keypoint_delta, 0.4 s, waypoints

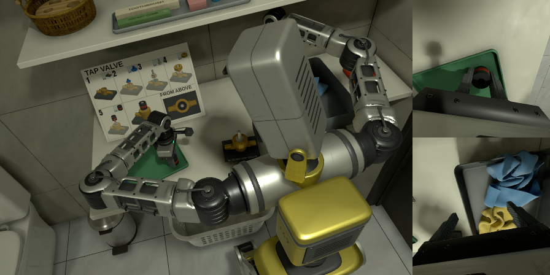R 152 771 970, 0 100 0, 95 0 31, 110. L -248 909 678, 0 100 0, -7 0 -100, 35. Base. Camera 931, -10 76 64, 99 14 0

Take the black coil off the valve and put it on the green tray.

R500500500 L500503499500501511499501491 B500500500
